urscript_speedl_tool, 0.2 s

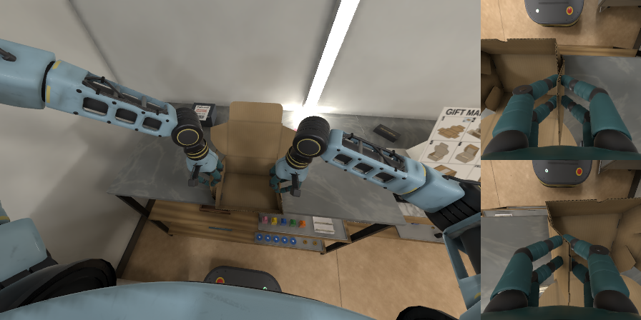R 128 476 262, -10 99 2, -99 -10 11, 0, tips 18 -4 128, 19 8 131, -19 9 132, -19 -3 128. L -95 474 286, 11 99 1, -99 11 10, 0, tips 19 5 129, 19 -7 131, -19 -7 130, -19 6 130. Base. Head 7 53. Camera 618, 0 80 60, 100 0 0

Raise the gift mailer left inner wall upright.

speedl(in_tool([-0.009, 0.108, 0.017, 0.31, -0.01, 0.04]), a=5) # right
rq_move(255) # right
set_thumb([0.005, -0.004, 0.004]) # right
set_index([0.000, 0.000, 0.000]) # right
set_middle([0.000, 0.000, 0.000]) # right
set_ring([0.000, -0.007, 0.008]) # right
speedl(in_tool([0.001, -0.022, 0.000, -0.18, 0.00, -0.02]), a=5) # left
rq_move(255) # left
set_thumb([0.000, 0.000, 0.000]) # left
set_index([0.000, 0.000, 0.000]) # left
set_middle([0.000, 0.000, 0.000]) # left
set_ring([0.000, 0.000, 0.000]) # left
set_base([0.000, 0.000, 0.00])
set_head([0.00, 0.00])
